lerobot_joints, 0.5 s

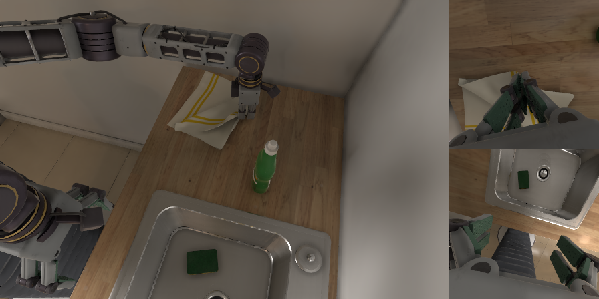R joints 100 19 -82 94 -80 100 -104, 507 33 1173, 0 0 -100, 0 -100 0, 112. L joints 68 46 -56 53 66 -93 13, 703 521 971, 3 1 -100, 22 -98 0, 2. Torso joints 396. Camera 754 14 1625, -11 48 -87, 97 25 2
{"right_j1.pos": 99.9, "right_j2.pos": 19.4, "right_j3.pos": -82.4, "right_j4.pos": 94.3, "right_j5.pos": -79.9, "right_j6.pos": 100.0, "right_j7.pos": -103.6, "right_grip.pos": 100, "left_j1.pos": 67.9, "left_j2.pos": 46.3, "left_j3.pos": -55.6, "left_j4.pos": 52.6, "left_j5.pos": 66.5, "left_j6.pos": -92.8, "left_j7.pos": 13.4, "left_grip.pos": 2, "t1.pos": 395.6}

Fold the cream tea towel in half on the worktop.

{"right_j1.pos": 99.9, "right_j2.pos": 19.4, "right_j3.pos": -82.4, "right_j4.pos": 94.2, "right_j5.pos": -79.9, "right_j6.pos": 100.0, "right_j7.pos": -103.7, "right_grip.pos": 100, "left_j1.pos": 67.2, "left_j2.pos": 59.1, "left_j3.pos": -52.7, "left_j4.pos": 68.4, "left_j5.pos": 70.0, "left_j6.pos": -97.2, "left_j7.pos": 31.2, "left_grip.pos": 3, "t1.pos": 394.9}
